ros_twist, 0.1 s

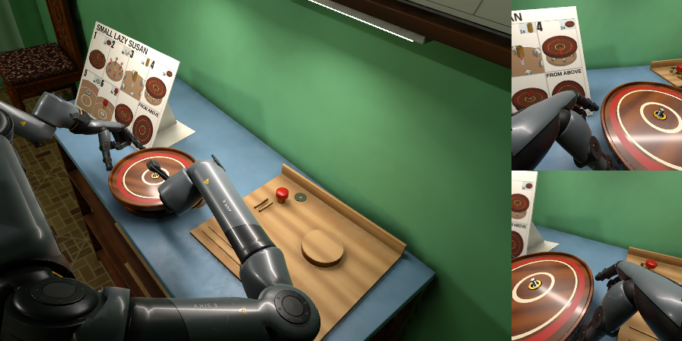R 445 136 56, -11 49 -87, 99 17 -4, 69, tips 18 -12 122, 29 104 124, 6 44 74, -13 40 67. L 379 386 56, 14 -48 -86, -94 -35 4, 68, tips 18 12 122, 29 -102 125, 6 -44 75, -13 -40 66. Base. Camera 126 -526 776, 47 59 -65, 80 -60 4

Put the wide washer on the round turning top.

right_twist: {linear: {x: -0.002, y: 0.002, z: 0.118}, angular: {x: 0.00, y: 0.00, z: 0.00}}
right_gripper: {position: 0.069}
right_thumb: {thumb_x: 0.000, thumb_y: 0.000, thumb_z: 0.000}
right_index: {index_x: 0.000, index_y: 0.000, index_z: 0.000}
right_middle: {middle_x: 0.000, middle_y: 0.000, middle_z: 0.000}
right_ring: {ring_x: 0.000, ring_y: 0.000, ring_z: 0.000}
left_twist: {linear: {x: 0.005, y: 0.005, z: 0.116}, angular: {x: 0.00, y: 0.00, z: 0.00}}
left_gripper: {position: 0.069}
left_thumb: {thumb_x: 0.000, thumb_y: 0.000, thumb_z: 0.000}
left_index: {index_x: 0.000, index_y: 0.000, index_z: 0.000}
left_middle: {middle_x: 0.000, middle_y: 0.000, middle_z: 0.000}
left_ring: {ring_x: 0.000, ring_y: 0.000, ring_z: 0.000}
cmd_vel: {linear: {x: 0.000, y: 0.000}, angular: {z: 0.00}}
